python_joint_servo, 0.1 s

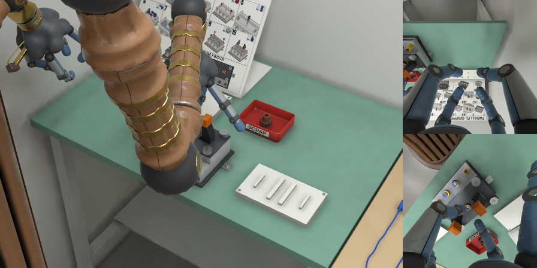R joints 13 12 -50 99 9 -106 31, 522 17 133, 0 0 -100, 99 14 0, 33, tips 0 -24 179, 146 0 158, 0 28 179, -146 0 157. L joints 9 -37 3 144 3 -79 -48, 380 304 221, 46 6 -88, -72 61 -33, 50, tips 0 35 179, 35 0 179, 0 -35 179, -34 0 179. Torso joints 645. Base. Camera -348 -800 1102, 56 50 -66, 67 -74 0
right.servo_j([0.222, 0.203, -0.870, 1.726, 0.163, -1.855, 0.541])
right.gripper.move(0.033)
right.move_thumb(0.000, -0.024, 0.179)
right.move_index(0.146, 0.000, 0.158)
right.move_middle(0.000, 0.028, 0.179)
right.move_ring(-0.146, 0.000, 0.157)
left.servo_j([0.161, -0.639, 0.051, 2.510, 0.057, -1.385, -0.836])
left.gripper.move(0.050)
left.move_thumb(0.000, 0.035, 0.179)
left.move_index(0.035, 0.000, 0.179)
left.move_middle(0.000, -0.035, 0.179)
left.move_ring(-0.034, 0.000, 0.179)
torso.move(0.645)
base.move(0.000, 0.000, 0.000)

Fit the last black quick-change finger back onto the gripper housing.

right.servo_j([0.214, 0.205, -0.871, 1.725, 0.166, -1.853, 0.549])
right.gripper.move(0.024)
right.move_thumb(0.000, -0.019, 0.179)
right.move_middle(0.000, 0.023, 0.179)
right.move_ring(-0.147, 0.000, 0.157)
left.gripper.move(0.049)
left.move_thumb(0.000, 0.034, 0.178)
left.move_index(0.035, 0.000, 0.178)
left.move_middle(0.000, -0.034, 0.178)
left.move_ring(-0.034, 0.000, 0.178)
